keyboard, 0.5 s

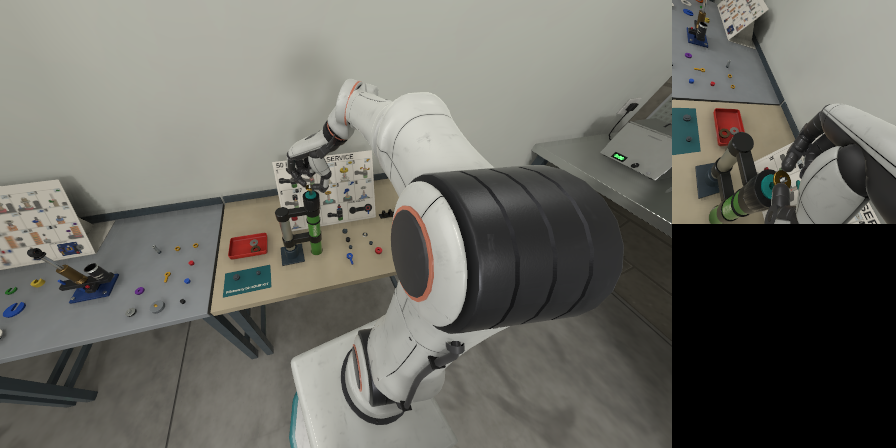R -81 436 550, 0 100 0, -86 0 51, 8, tips 24 44 155, 25 85 157, 9 62 97, -14 59 85, -30 57 77. Base. Head -23 48. Camera 1521, 0 74 67, 100 0 0

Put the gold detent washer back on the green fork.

> f4 x4
